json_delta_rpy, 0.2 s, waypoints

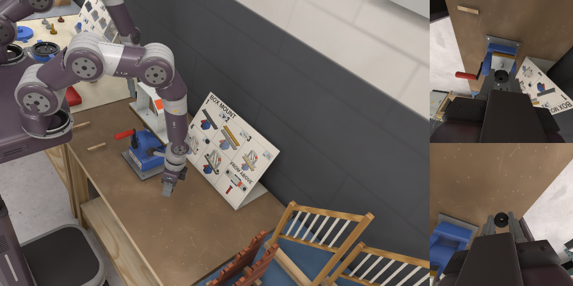R 359 -379 166, -6 3 -100, -76 -65 2, 31. L 461 20 279, 0 -30 -95, 100 1 -1, 30. Base. Camera -134 -985 1113, 55 50 -67, 77 -62 18

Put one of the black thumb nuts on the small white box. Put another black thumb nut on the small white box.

{"right": {"position": {"x": 15.8, "y": 22.2, "z": 18.8}, "rotation": {"roll": 0.8, "pitch": -1.6, "yaw": 20.5}, "grip": 0.22}, "left": {"position": {"x": -1.5, "y": -0.1, "z": -3.9}, "rotation": {"roll": -0.1, "pitch": 0.0, "yaw": -0.1}, "grip": 0.01}}
